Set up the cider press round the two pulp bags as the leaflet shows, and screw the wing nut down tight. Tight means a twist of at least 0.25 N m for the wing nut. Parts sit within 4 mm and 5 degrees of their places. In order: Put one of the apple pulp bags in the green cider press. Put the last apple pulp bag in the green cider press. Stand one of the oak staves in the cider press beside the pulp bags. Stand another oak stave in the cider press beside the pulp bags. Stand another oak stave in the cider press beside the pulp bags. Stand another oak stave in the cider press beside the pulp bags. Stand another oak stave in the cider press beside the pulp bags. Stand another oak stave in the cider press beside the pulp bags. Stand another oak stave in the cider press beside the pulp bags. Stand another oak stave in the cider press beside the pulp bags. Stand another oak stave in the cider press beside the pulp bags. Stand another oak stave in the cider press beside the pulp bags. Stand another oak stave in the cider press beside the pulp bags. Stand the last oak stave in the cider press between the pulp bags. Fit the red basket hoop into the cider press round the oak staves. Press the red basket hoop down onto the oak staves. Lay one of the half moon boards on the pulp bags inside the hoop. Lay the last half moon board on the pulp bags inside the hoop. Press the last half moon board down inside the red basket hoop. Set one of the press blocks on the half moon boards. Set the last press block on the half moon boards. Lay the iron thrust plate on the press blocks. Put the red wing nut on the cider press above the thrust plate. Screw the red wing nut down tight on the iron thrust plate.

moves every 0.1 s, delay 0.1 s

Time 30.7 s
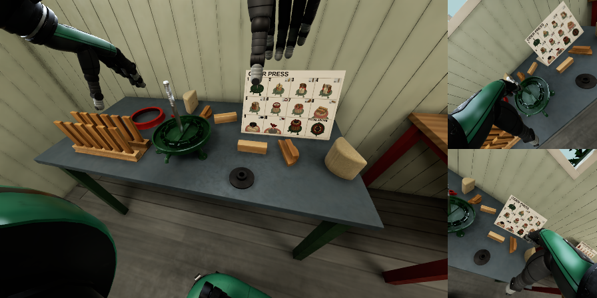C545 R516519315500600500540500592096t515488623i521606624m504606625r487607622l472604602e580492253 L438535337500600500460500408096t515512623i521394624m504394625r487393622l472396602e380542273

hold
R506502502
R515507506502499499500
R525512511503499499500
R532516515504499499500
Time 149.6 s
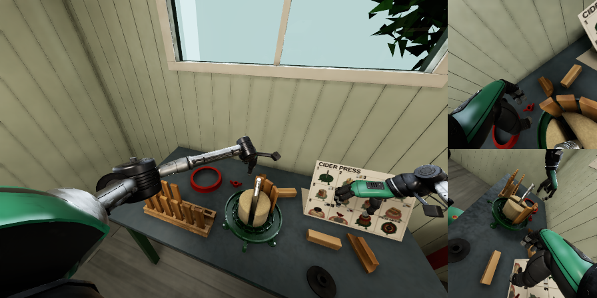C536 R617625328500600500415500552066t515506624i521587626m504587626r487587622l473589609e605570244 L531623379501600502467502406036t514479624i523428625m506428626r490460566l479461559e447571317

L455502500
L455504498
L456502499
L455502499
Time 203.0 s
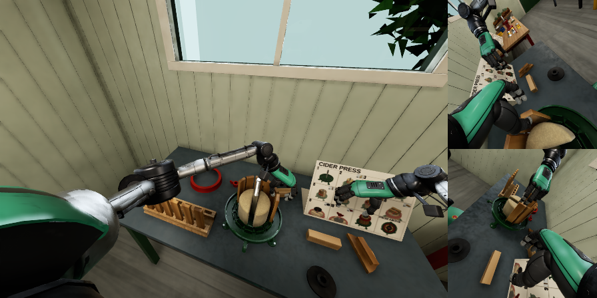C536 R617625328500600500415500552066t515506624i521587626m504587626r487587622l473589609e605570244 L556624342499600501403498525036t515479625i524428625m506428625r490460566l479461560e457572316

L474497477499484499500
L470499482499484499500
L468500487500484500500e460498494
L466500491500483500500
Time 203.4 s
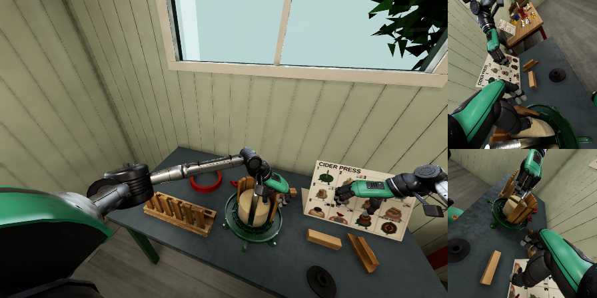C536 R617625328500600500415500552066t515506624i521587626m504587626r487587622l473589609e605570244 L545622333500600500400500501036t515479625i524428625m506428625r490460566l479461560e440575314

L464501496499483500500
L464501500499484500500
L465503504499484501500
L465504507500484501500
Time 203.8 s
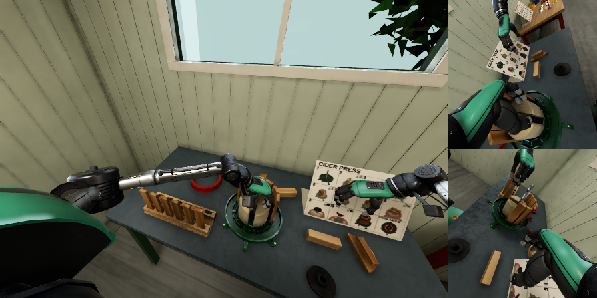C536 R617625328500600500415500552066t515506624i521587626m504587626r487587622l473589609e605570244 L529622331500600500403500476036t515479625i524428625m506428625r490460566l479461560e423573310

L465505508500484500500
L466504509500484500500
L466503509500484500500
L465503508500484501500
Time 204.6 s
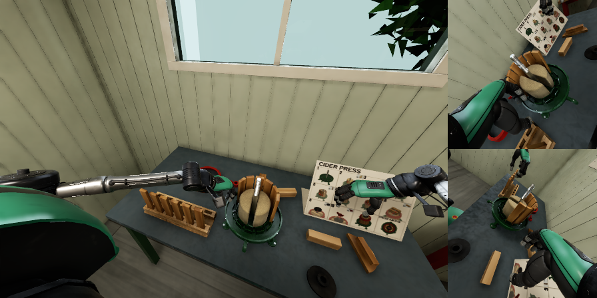C536 R617625328500600500415500552066t515506624i521587626m504587626r487587622l473589609e605570244 L499626338500600500426500433036t515479625i524428625m506428625r490460566l479461560e400563298

L467508507500483500500
L468511506500484501500
L470514506500484501500
L472517507500484500500
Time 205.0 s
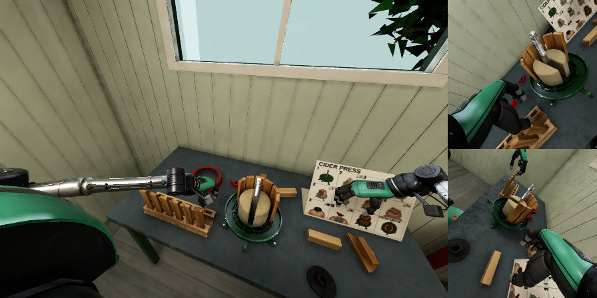C536 R617625328500600500415500552066t515506624i521587626m504587626r487587622l473589609e605570244 L484629341500600500445500416036t515479625i524428625m506428625r490460566l479461560e393557293

L476519506500487500500
L483521504500491500500
L491522502500495501500
L497523501
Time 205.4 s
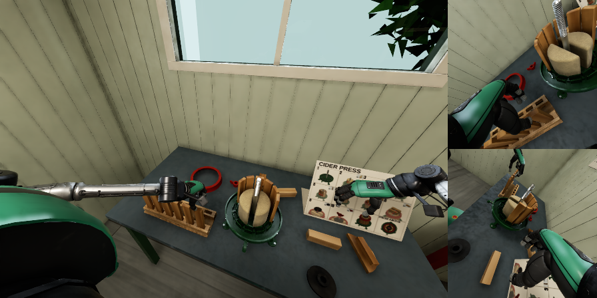C536 R617625328500600500415500552066t515506624i521587626m504587626r487587622l473589609e605570244 L474637344501600500463500407036t515479625i524428625m506428625r490460566l479461560e391556291

L500523500e505511502
L501523499
L500517499
L499512499
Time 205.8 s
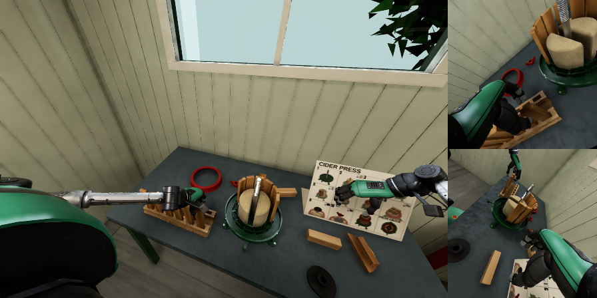C536 R617625328500600500415500552066t515506624i521587626m504587626r487587622l473589609e605570244 L473647344500600500464500407036t515479625i524428625m506428625r490460566l479461560e393562291

hold
hold
L501500499
hold
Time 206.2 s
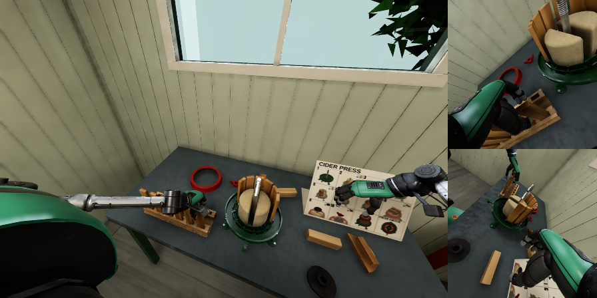C536 R617625328500600500415500552066t515506624i521587626m504587626r487587622l473589609e605570244 L473650344500600500464500407036t515479625i524428625m506428625r490460566l479461560e394563291

L500500500t500497500i500502500m500503500
Lt500494500i500504500m500505500
Lm500505500
Lt500495500i500504500m500505500
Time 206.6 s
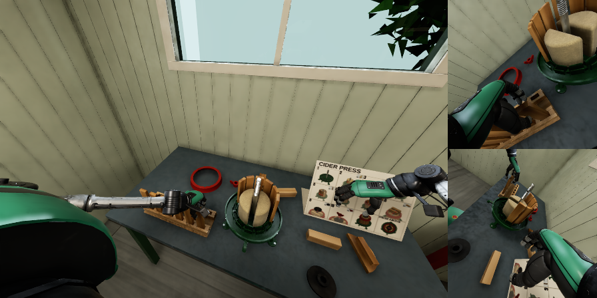C536 R617625328500600500415500552066t515506624i521587626m504587626r487587622l473589609e605570244 L473651344500600500464500407031t515476625i524430625m506430625r490460566l479461560e394563291

Lt500495500i500504500m500505500
Li500504500m500505500
Lt500496500i500504500m500505500
Lt500495500i500504500m500505500
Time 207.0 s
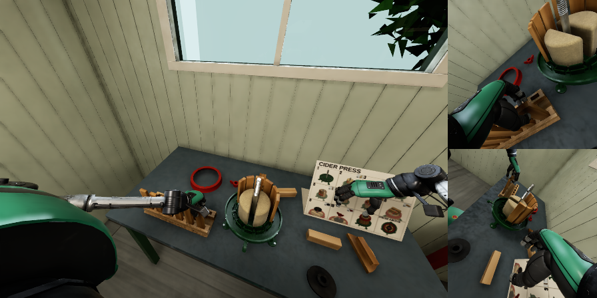C536 R617625328500600500415500552066t515506624i521587626m504587626r487587622l473589609e605570244 L473651344500600500464500407019t515470625i524435625m506437625r490460566l479461560e394563291

Li500504500m500505500
Lt499495500i500504500m500505500
Lt500500499i500504500m500500499
Lt500500499i500504500
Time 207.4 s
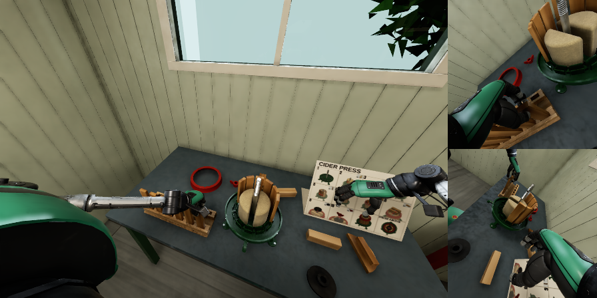C536 R617625328500600500415500552066t515506624i521587626m504587626r487587622l473589609e605570244 L473651344500600500464500407012t515467625i524440625m506441626r490460566l479461560e394563291

Lt500493498i500501499m500504498
Lt501484496i499504499m500508498r500500498l500499498
Lt502477493i498507497m499511496r500500497l501500497
L500498500t502477492i498510497m499512495r500500497l501500497
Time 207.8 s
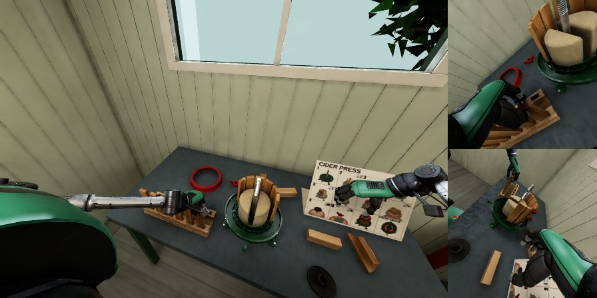C536 R617625328500600500415500552066t515506624i521587626m504587626r487587622l473589609e605570244 L473651344500600500464500407010t515466624i524441625m507441625r490460565l479461559e394563291

L500491500i498510496r500500497l501500497
L500483500r500500497
L499475500m499512494r500500497l500500498
L499469500r500499497l500500498
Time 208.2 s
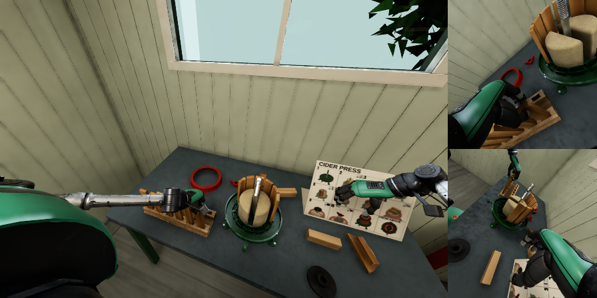C536 R617625328500600500415500552066t515506624i521587626m504587626r487587622l473589609e605570244 L473647344500600500464500407009t516465625i523441625m507442626r490460561l479461556e393561291

L500466500
L501468500r500499497l500499498
L504472498500503500500
L508477497500506500500
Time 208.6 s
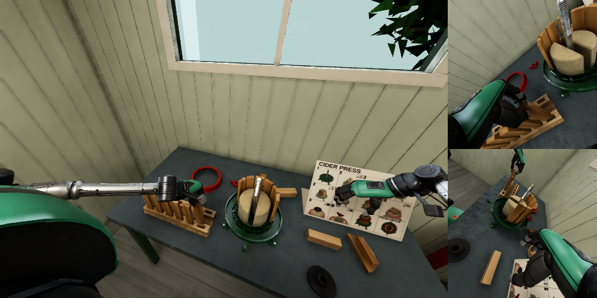C536 R617625328500600500415500552066t515506624i521587626m504587626r487587622l473589609e605570244 L473633344500600500464500407009t516465625i523441625m506442625r490459558l479460553e390554291

L513484495501510500500r500499499l500499499
L517491493501514500500
L520496492501516500500
L521497492501516499500m499512494r499499499l500499499
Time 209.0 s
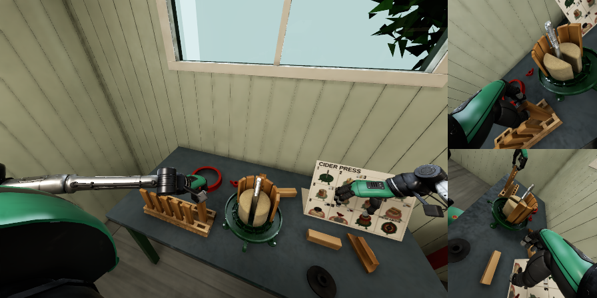C536 R617625328500600500415500552066t515506624i521587626m504587626r487587622l473589609e605570244 L478626342499600501451501413009t516465625i523441625m506442625r490458557l478459552e390552291

L521497491501516500500
L522497490501517500500
L522497491501517500500
L522497491501517500500
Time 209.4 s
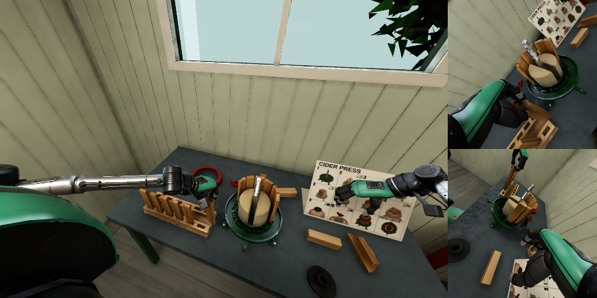C536 R617625328500600500415500552066t515506624i521587626m504587626r487587622l473589609e605570244 L488625338500600503431502428009t516465625i523441625m506442625r490458556l478458551e392555293

L522497490501516500500
L521497489501516499500
L520498489501517499500
L520497491501517500500
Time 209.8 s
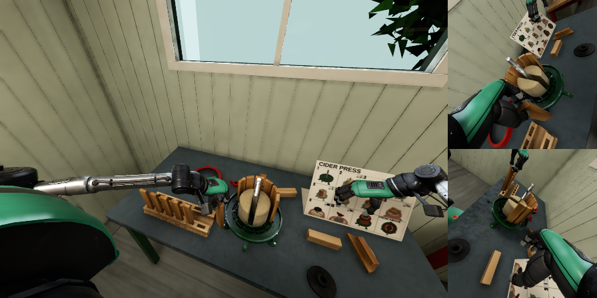C536 R617625328500600500415500552066t515506624i521587626m504587626r487587622l473589609e605570244 L497624333501600505415503448009t516465625i523441625m506442625r489458556l478458551e396559296

L521497492501516500500
L522496492501516500500t501479492m499513494r500499500e513506511
L521496491501517500500
L521496491501517500500
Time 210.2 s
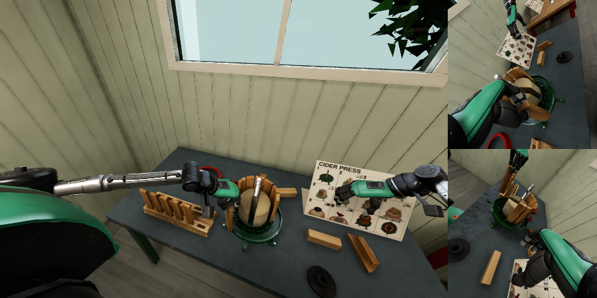C536 R618625328500600500415500552066t515506624i521587626m504587626r487587622l473589609e605570244 L507623329502600506404504471009t515465625i523441625m506442625r490457556l478458551e401563300

L520497491501516500500
L519496491501516500500
L520496491501516500500
L521496492501517500500
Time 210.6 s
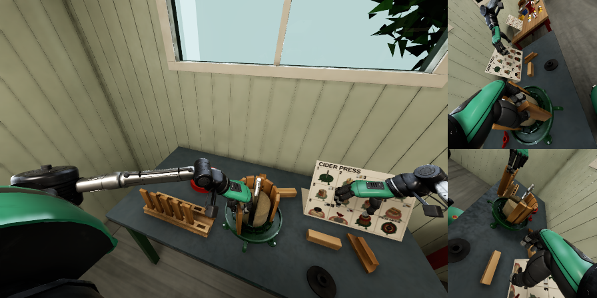C536 R617625328500600500415500552066t515506624i521587626m504587626r487587622l473589609e605570244 L515622325503600507400504496009t515465625i523441625m505442625r490457556l478458551e408566304

L521497493501517500500
L522498494501516500500
L522499495501516500500t500479492
L522500496501516499500
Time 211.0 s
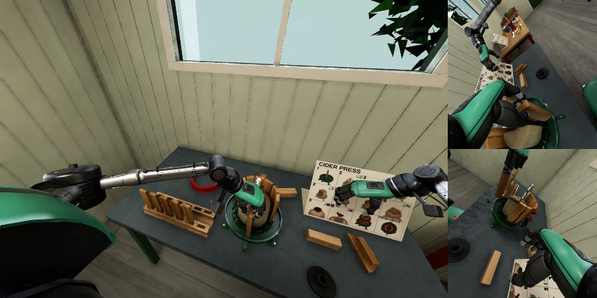C536 R617625328500600500415500552066t515506624i521587626m504587626r487587622l473589609e605570244 L525621322505600508402503521009t515465625i523441625m505442625r490457556l478458551e418570309

L522500497501517499500
L522500498501517500500
L522500501501516500500
L521502505502516500500
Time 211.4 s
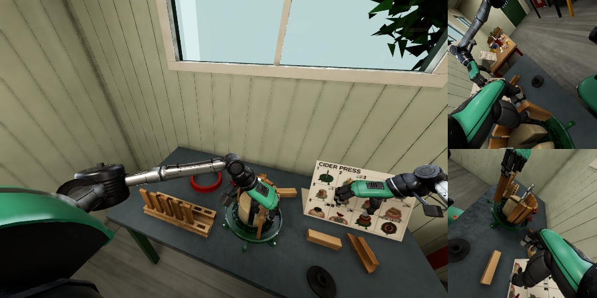C536 R617625328500600500415500552066t515506624i521587626m504587626r487587622l473589609e605570244 L535621321507599507411503545009t515465625i523441625m505442625r490457556l478458551e430572313

L520502509502516500500
L519502511501516500500
L518503511501516500500
L515504511501514500500
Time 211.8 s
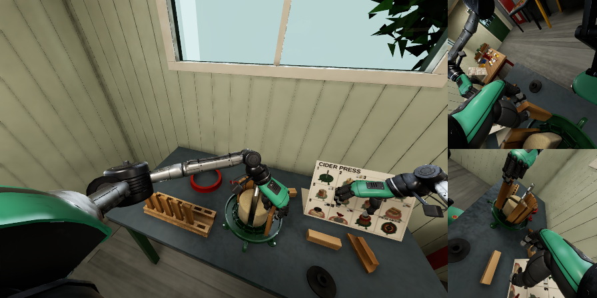C536 R617625328500600500415500552066t515506624i521587626m504587626r487587622l473589609e605570244 L544622324509599507425502566009t515465625i523441625m505442625r490457556l478458551e444573316

L509504511501510500500
L502505512501506500500
L496505512501503500500
L493505511
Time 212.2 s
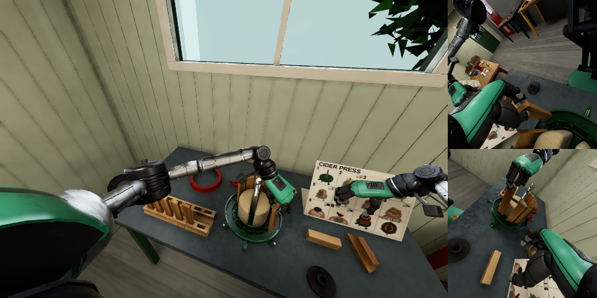C536 R617625328500600500415500552066t515506624i521587626m504587626r487587622l473589609e605570244 L548624329510599507437501577009t515465625i523441625m505442625r490457556l478458551e454572316

L493504509
L495503507
hold
hold
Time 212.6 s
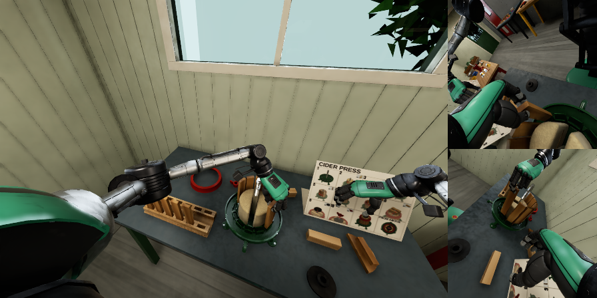C536 R618625328500600500415500552066t515506624i521587626m504587626r487587622l473589609e605570244 L546626333510599507437501578009t515465625i523441625m505442625r490457556l478458551e454573316

Lt499479492i499509497m500513493
hold
L500500500
L500502501501501500500
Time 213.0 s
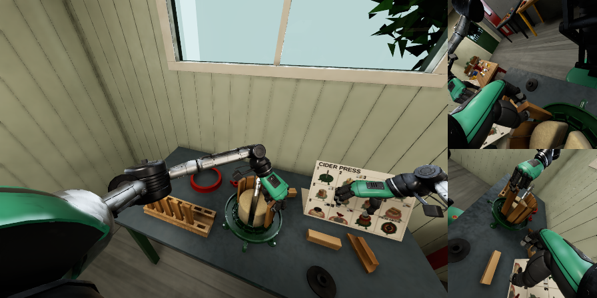C536 R617625328500600500415500552066t515506624i521587626m504587626r487587622l473589609e605570244 L546626333510599507437501578009t515465625i524441625m506442625r490457556l478458551e454573316

L501504501502501499500
L502504501502501499500e500498501
L501504501502502499500
L501504501
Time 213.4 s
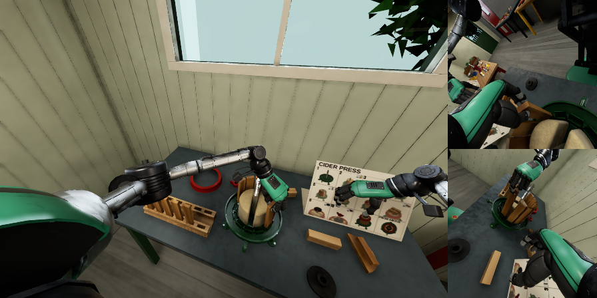C536 R617625328500600500415500552066t515506624i521587626m504587626r487587622l473589609e605570244 L546628334511599509439500579009t515465625i524442625m507442625r490457556l478458551e454572316

L500505499
L500505499
L500505500
L500505500
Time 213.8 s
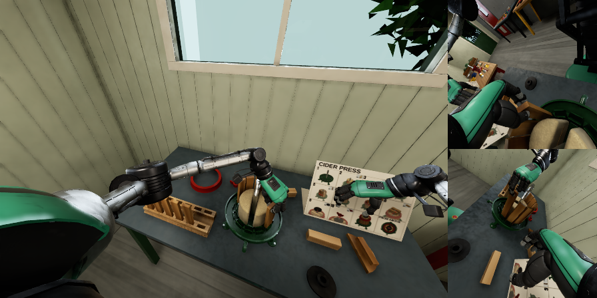C536 R617625328500600500415500552066t515506624i521587626m504587626r487587622l473589609e605570244 L547630334512599510439499579009t515465625i524442625m507442625r490457556l478458551e454573316

L499505500
L499504499
L498502498
L497501497
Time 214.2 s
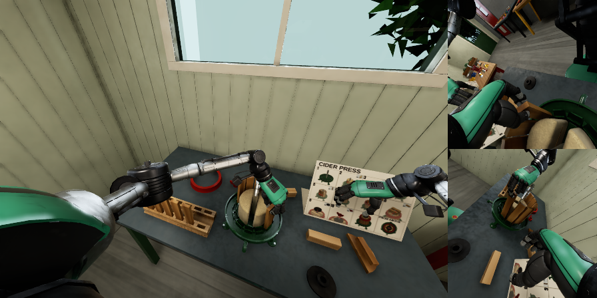C536 R617625328500600500415500552066t515506624i521587626m504587626r487587622l473589609e605570244 L546632334512599510439499579009t515465625i524442625m507442625r490457556l478458551e455574315

L497500498
L498499499
L499500499
L500501500t501479493m499514493
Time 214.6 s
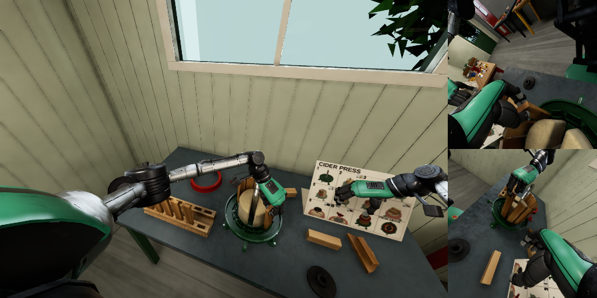C536 R617625328500600500415500552066t515506624i521587626m504587626r487587622l473589609e605570244 L545633333512599510439499579009t515465625i524442625m506442625r490457556l478458551e453574315

L502502501499500501500
L504502502499500502500
L504502504498500502500
L504501504498500503500
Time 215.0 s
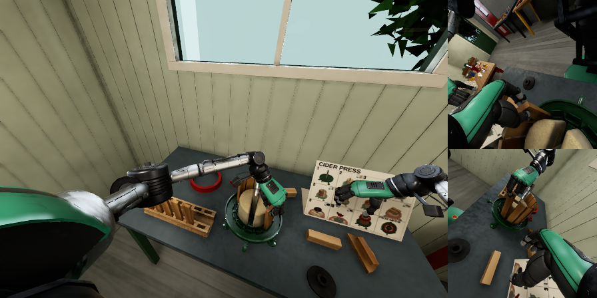C536 R617625328500600500415500552066t515506624i521587626m504587626r487587622l473589609e605570244 L546634334511599509439499579009t515466625i524442625m507443625r490457556l478458551e455574315

L504500504498500503500
L504500504498500503500
L505501504498500502500
L505501504498500502500
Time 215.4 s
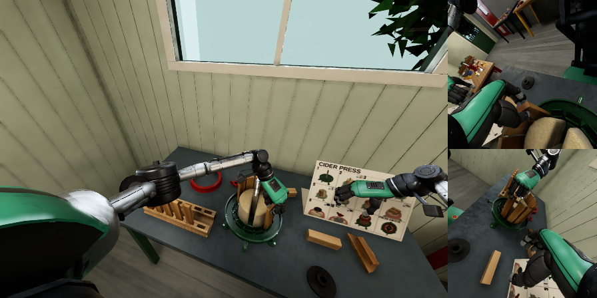C536 R617625328500600500415500552066t515506624i521587626m504587626r487587622l473589609e605570244 L548634336506600506439499579009t515466625i524442625m507443625r490457556l478458551e461573315

L505501504498500503500
L504501503498500503500
L503502502
L502502501500500501500
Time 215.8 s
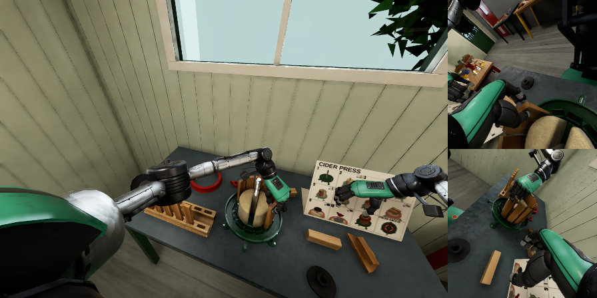C536 R617625328500600500415500552066t515506624i521587626m504587626r487587622l473589609e605570244 L550635337502600502439500579009t515466625i524442625m507443625r490457556l478458551e468571314

L501503501
L500499500
L499499500
hold
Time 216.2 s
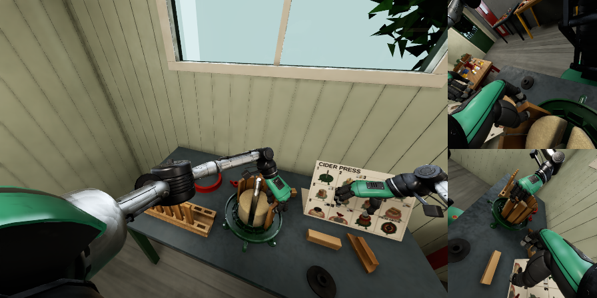C536 R617625328500600500415500552066t515506624i521587626m504587626r487587622l473589609e605570244 L550635337501600502439499579009t515466625i524442625m507443625r490457556l478458551e470571314

hold
Lt502478491i499507497m498514492
hold
Lt502480493i499506498m499513493
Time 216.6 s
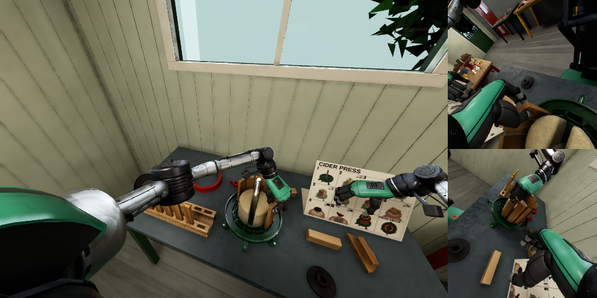C536 R617625328500600500415500552066t515506624i521587626m504587626r487587622l473589609e605570244 L550635337501600502439499579009t515466625i524442625m506443625r490457556l478458551e470571314

Lt500491497i499503499m500506497
Lt499500500i499500500m501500500
Lt499501500i500499500m500499500
Lt499501500i500498500m500498500
Lt500502500i500498500m500498500
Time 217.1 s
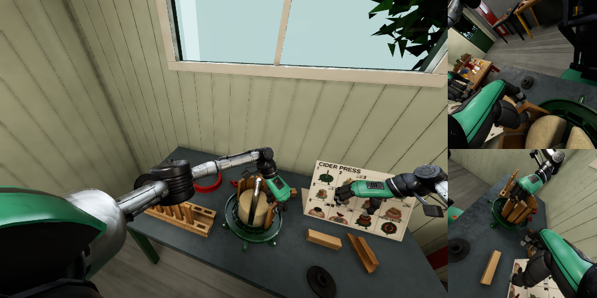C536 R617625328500600500415500552066t515506624i521587626m504587626r487587622l473589609e605570244 L550635337501600502439499579012t515468625i524441625m507441625r490457556l478458551e470571314

Lt500503500i500496500m500496500
Lt500508499i500491500m500491500r500502504l501502503
Lt500510499i500489500m499489500r500501503l500501503
Li500492500r500502507l501502505
